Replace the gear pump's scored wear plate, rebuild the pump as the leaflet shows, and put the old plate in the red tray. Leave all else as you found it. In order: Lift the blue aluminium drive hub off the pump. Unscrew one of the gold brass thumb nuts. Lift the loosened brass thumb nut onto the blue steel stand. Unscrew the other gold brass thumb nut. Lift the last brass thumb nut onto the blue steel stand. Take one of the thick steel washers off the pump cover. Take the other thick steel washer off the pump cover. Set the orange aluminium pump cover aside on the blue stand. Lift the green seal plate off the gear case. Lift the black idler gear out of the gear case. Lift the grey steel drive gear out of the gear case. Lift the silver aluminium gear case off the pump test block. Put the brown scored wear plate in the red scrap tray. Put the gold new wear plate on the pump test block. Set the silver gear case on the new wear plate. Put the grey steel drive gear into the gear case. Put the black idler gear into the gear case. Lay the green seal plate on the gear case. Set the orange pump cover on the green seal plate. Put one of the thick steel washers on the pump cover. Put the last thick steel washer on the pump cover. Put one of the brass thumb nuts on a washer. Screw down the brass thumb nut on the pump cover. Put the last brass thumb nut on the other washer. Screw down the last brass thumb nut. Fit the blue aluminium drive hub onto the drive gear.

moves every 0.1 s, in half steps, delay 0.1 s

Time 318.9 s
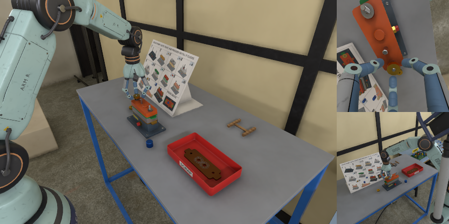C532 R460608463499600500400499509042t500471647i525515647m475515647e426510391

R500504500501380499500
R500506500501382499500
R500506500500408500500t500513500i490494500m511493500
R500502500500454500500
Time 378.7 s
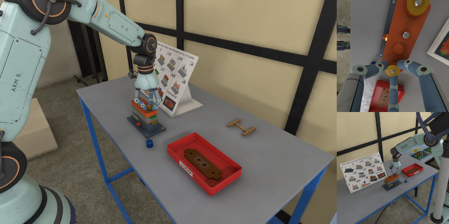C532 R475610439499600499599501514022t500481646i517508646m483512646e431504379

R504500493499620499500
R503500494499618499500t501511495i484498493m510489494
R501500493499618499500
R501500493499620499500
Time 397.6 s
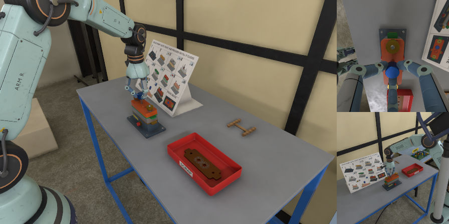C532 R465605454499600501600501507021t500481645i516508645m484509645e427506385

R501504499
R503508500
R501510501t500513494i486490492m513489492
R500508500
hold
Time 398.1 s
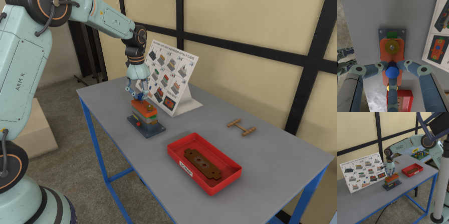C532 R466606454499600501600501507021t500481645i516508645m483509645e427507385

R500502500
hold
hold
R500508500t500516492i483488489m517488490
R500514500t500519490i480486486m520487487
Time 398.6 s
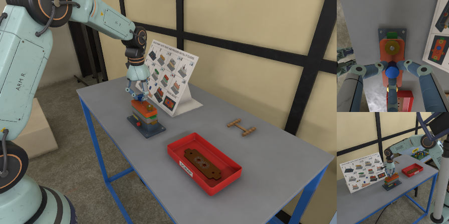C532 R465607454499600501600500507021t500481645i515508645m483509645e427507386

R500516500i479486486m521486487
R500516500
R500514500
R500518500
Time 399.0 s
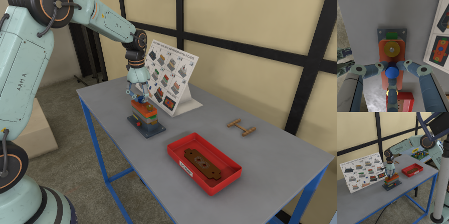C532 R465610454500600501600500507020t500481645i515508645m484509645e428508386

R500518500500500500500
hold
Rt500518491i477487485m522488486
hold
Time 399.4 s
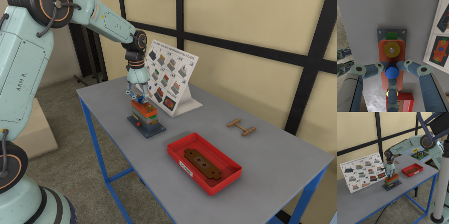C532 R465610454500600501600500507020t500481645i515509645m484509644e428508386

hold
R500510500
R500506500
R500502500
R500500500
R500500500
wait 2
R500498500
R500496500
hold
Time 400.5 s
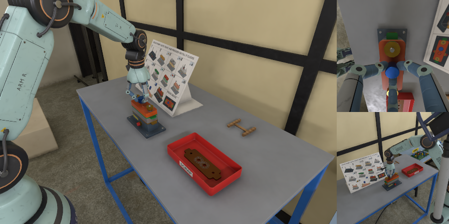C532 R465610454500600501600500507020t500481645i515508645m484509645e428507386

hold
R500498500
R500500500t500514493i483489489m517490490
Rt500505498i494496497m506496497
Rt500499500i501501500m499500500
Rt500497500i502502500m498502500
Rt500496500i503502500m497502500
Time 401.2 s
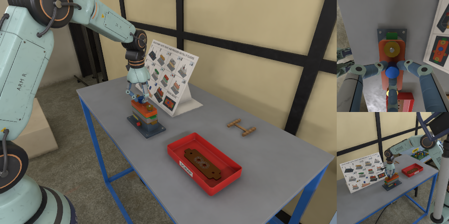C532 R465610454500600501600500507024t500480645i517509645m482510645e428507386

hold
Ri503501500
Rt500498501i504502501m498501501
Rt500498501m497501501
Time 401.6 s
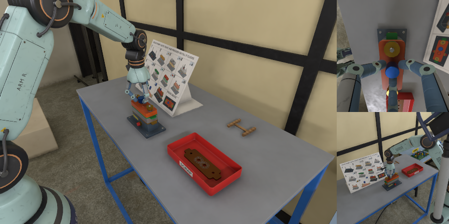C532 R465610454500600501600500507030t500476645i519511645m480512645e428507386

Rt500498501i503502501m497502501
hold
Rt500498500
hold
R500498500t500499500
R500488500
R499476499t500494500i506504500m494503500
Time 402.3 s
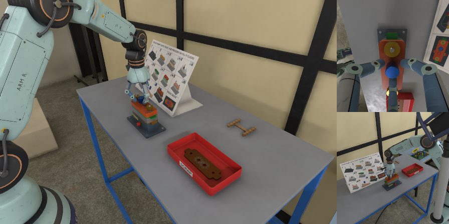C532 R465609454500600501600500507037t500473646i523513646m477513646e427507386

R498458496t500489500i510506500m490506500
R496442493
R488430480
R481426468
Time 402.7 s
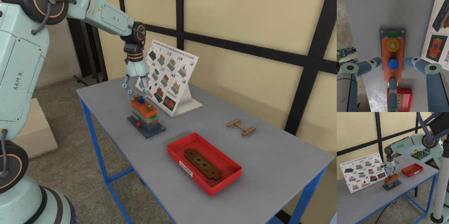C532 R465601454500600501600500507055t500464647i530518646m469518646e426505383

R478430459
R477436461
R481454471
R490472482
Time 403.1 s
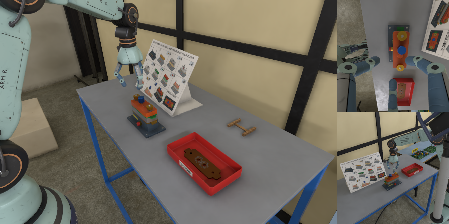C532 R460585445500600502600500507060t500462646i533519646m467519646e419496371

R497490492
hold
hold
hold
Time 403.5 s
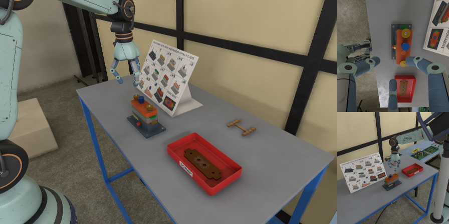C532 R459582444500600501600500507060t500462646i533519646m467519646e418496370

hold
hold
hold
hold
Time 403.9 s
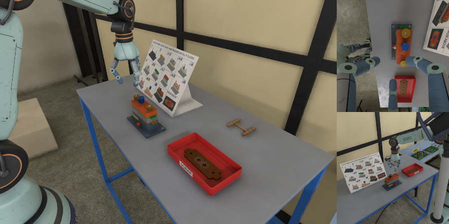C532 R459582444500600501600500507060t500462646i533519646m467519646e418496370

hold
hold
hold
hold
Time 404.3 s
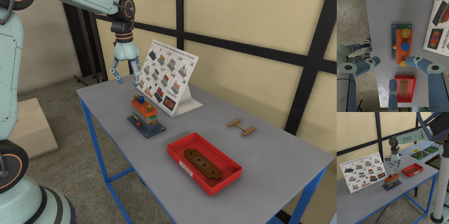C532 R459582444500600501600500507060t500462646i533519646m467519646e418496370

done
